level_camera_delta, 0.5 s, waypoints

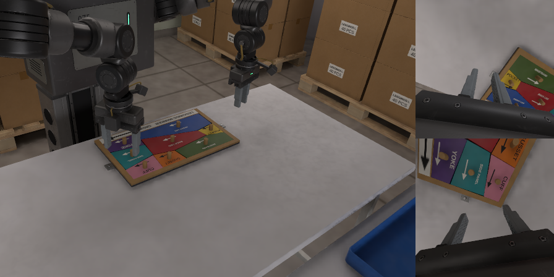R -178 591 798, 0 100 0, 95 0 -31, 71. L 154 592 1089, 0 100 0, -59 0 -81, 28. Base. Camera 691, 4 57 82, 100 -8 0

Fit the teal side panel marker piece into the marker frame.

R488456408500500501499 L499501500500500500500 B500500500
